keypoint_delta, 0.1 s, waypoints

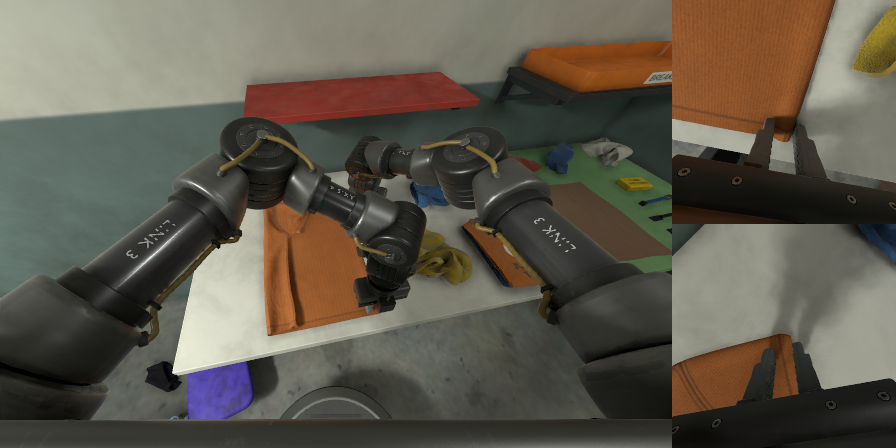R 114 575 597, 17 88 45, 93 0 -36, 22. L 97 579 238, 0 100 0, 98 0 20, 23. Base. Head 0 49. Camera 1393, 0 75 66, 100 0 0

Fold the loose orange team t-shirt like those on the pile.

R499500502504500498495500501 L497502499495500500507500503 B500500500 E499500
